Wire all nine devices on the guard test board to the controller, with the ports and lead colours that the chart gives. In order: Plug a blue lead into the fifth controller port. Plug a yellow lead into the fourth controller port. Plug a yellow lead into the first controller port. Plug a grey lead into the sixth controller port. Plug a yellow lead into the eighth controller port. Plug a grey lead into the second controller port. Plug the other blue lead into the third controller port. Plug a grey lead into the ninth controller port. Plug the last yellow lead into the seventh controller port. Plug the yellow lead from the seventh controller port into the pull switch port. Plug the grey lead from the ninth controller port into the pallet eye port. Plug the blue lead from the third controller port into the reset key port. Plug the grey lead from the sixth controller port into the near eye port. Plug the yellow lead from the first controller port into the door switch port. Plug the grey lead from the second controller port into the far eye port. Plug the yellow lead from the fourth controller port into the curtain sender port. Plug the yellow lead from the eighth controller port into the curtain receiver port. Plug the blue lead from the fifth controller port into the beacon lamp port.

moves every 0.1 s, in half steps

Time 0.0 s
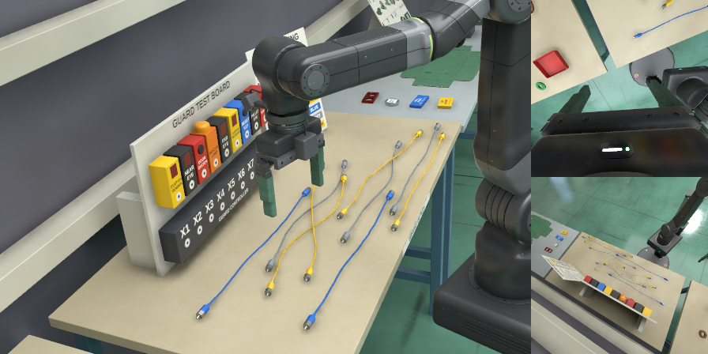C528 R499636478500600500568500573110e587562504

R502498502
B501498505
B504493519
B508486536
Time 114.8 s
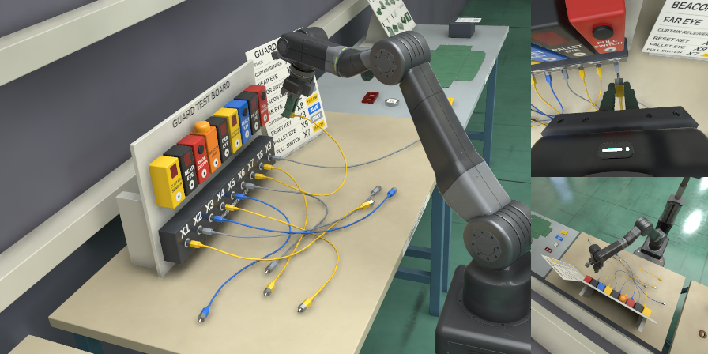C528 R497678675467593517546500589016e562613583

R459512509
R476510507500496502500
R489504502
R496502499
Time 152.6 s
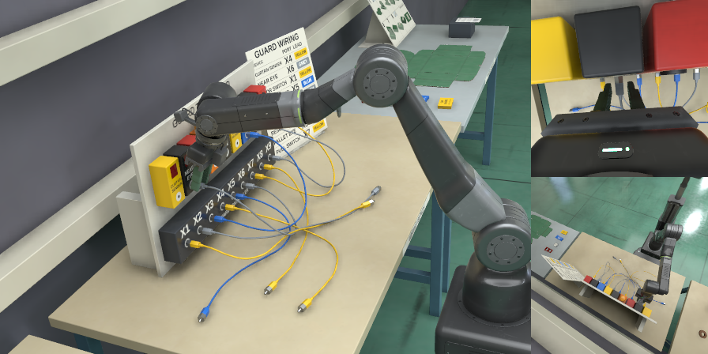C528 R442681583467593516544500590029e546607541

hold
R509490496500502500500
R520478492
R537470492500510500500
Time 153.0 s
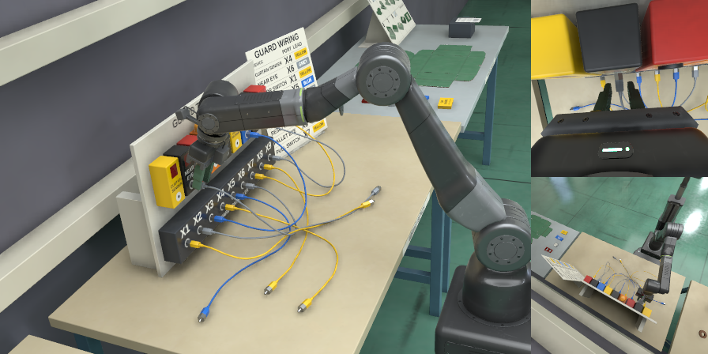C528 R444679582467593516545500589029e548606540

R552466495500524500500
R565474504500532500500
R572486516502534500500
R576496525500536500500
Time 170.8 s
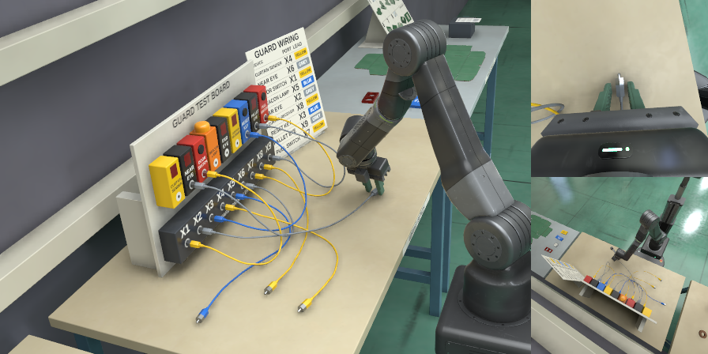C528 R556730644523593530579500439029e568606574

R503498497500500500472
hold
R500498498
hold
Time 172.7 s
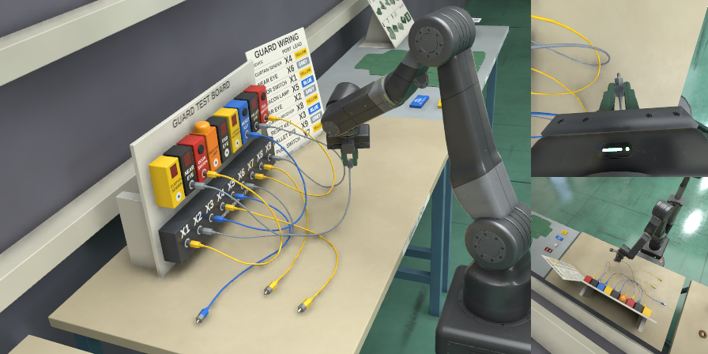C528 R537702638505593537599499488016e578595555

R442456477500462502500
R440458477500462502500
R438460476500464500500
R438460476500464500500
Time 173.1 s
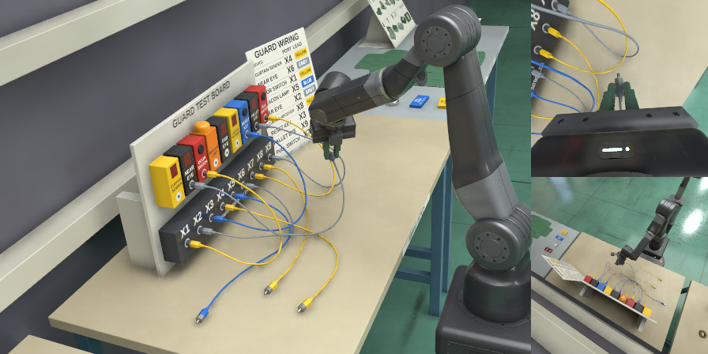C528 R523693633494593537599500517016e579594550

R438462476500464500500
R436464474500464500500
R434466475498464500500
R434468475498462502500
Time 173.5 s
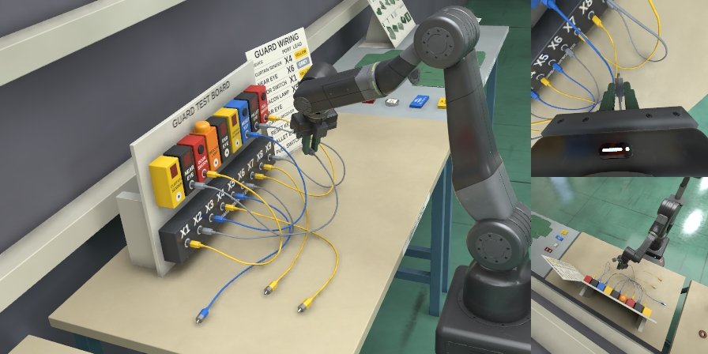C528 R509685627485593534590499543016e578594548

R434470475500462502500
R433470477500464502500
R431472477500464500500
R431478479500464500500
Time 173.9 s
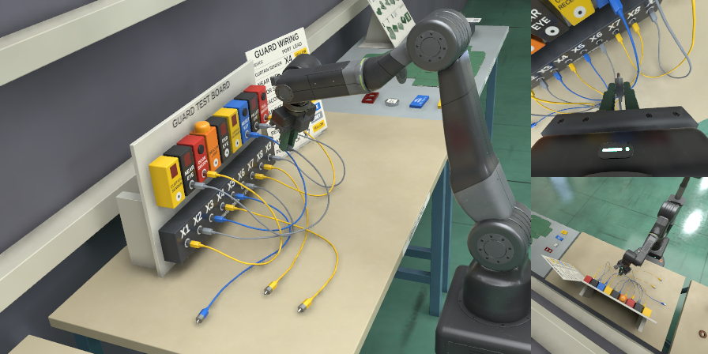C528 R496679623476593529577500564016e574595548

R428482482500464502500
R427488488500462502500
R428496492500464500500
R433508500500470500500
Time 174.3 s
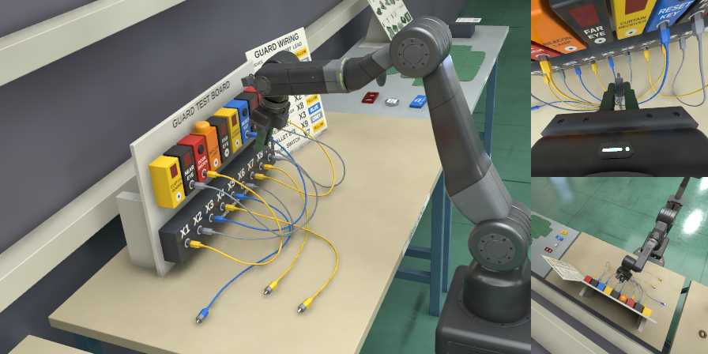C528 R477676620469593520553500585016e565599551

R441516508500476502500
R459518511500486502500
R477512509
R489506504
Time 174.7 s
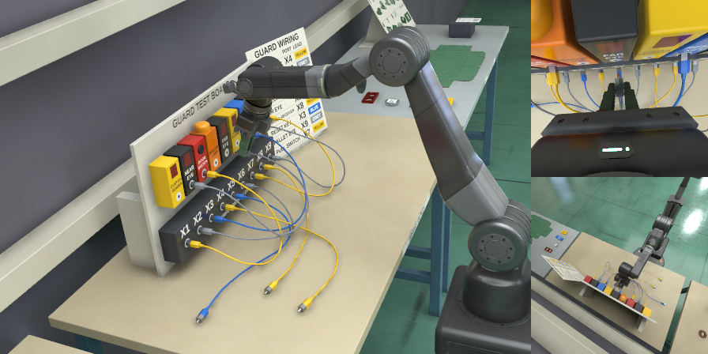C528 R467680622466593516543500590016e557604555

R496502501
hold
hold
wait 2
R491498502500498500500
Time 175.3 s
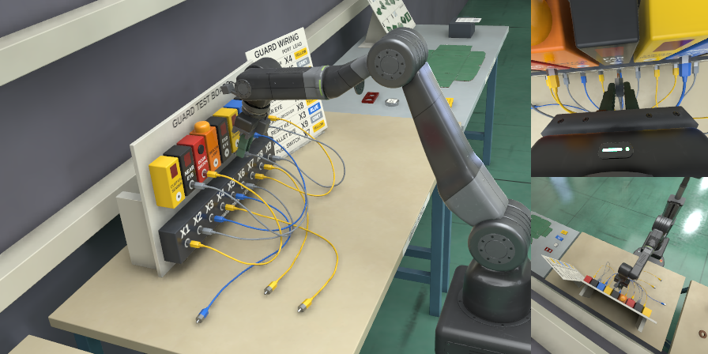C528 R467681622466593516543500590016e556604556

R480498506500498498500
R478498506
R482498506
R489496506
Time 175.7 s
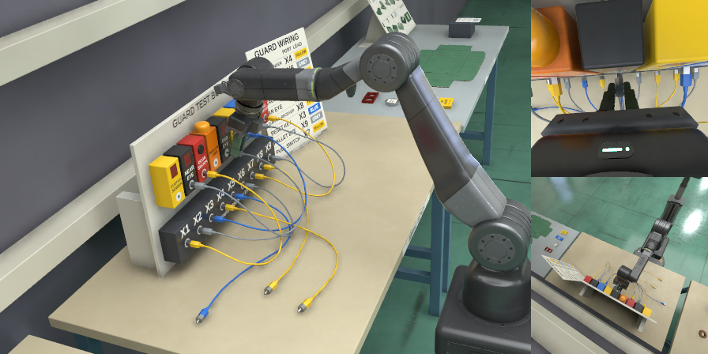C528 R462681623467593515542500591016e552607557

R488498508
R486498509
R484498509
R486498509
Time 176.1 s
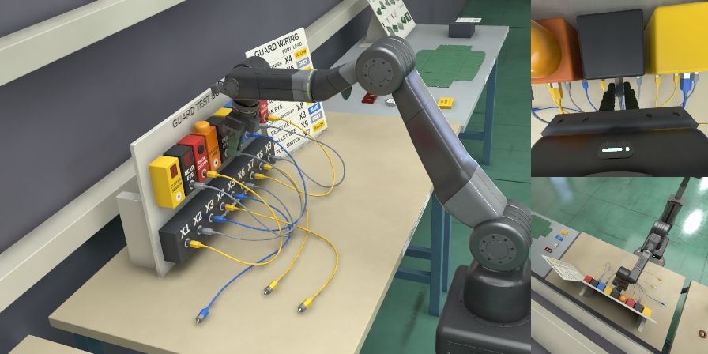C528 R461680624468594515542500591016e550609559

hold
hold
R500498502
R505498497
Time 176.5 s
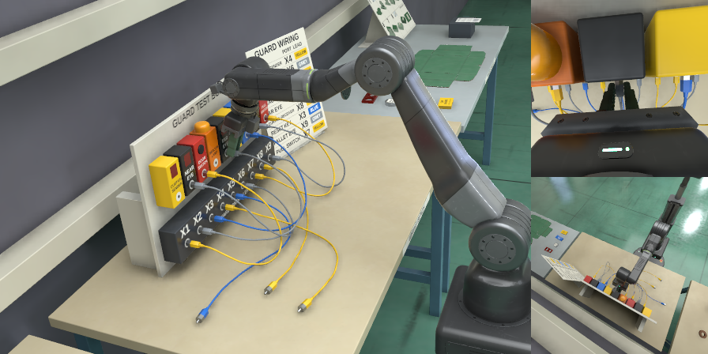C528 R460681624467593515542500591016e550609559

R507498497
hold
hold
R507496497500500500513
hold
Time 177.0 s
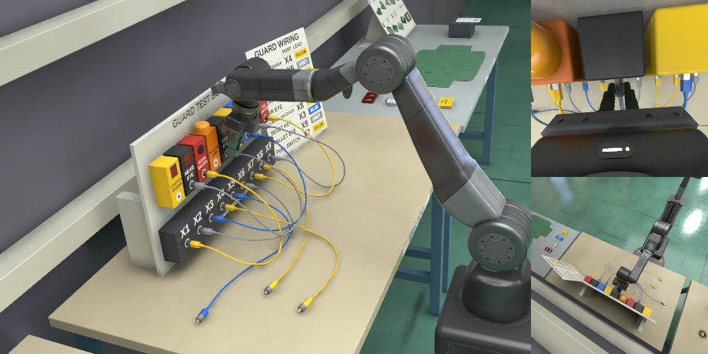C528 R460681624466593516542500591016e551608558

hold
hold
R502498498
hold
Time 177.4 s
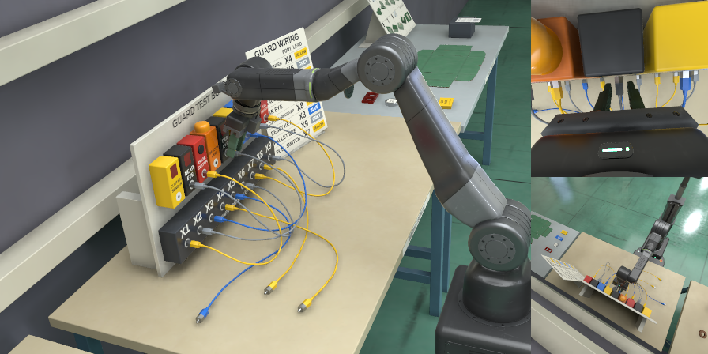C528 R461680624467593516542500591029e552607558

R507494495
R518480492
R531468482500498500500
R541464472500496500500
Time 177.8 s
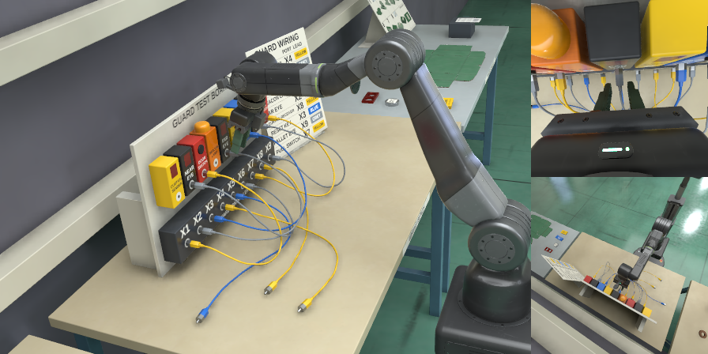C528 R465676621466593515541500591029e555605556

R549472455500490500500
R551490437500482500500
R548510422500474500500
R545524414498468500500
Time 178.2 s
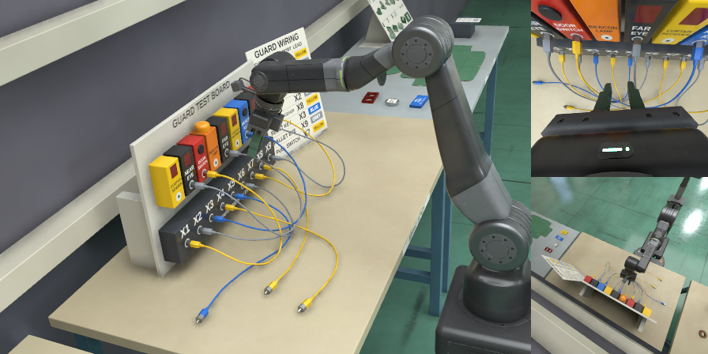C528 R475675610465593511529500596029e567597548

R541530407498464500500
R535534405500464500500
R531536404500464500500
R529538404500464500500
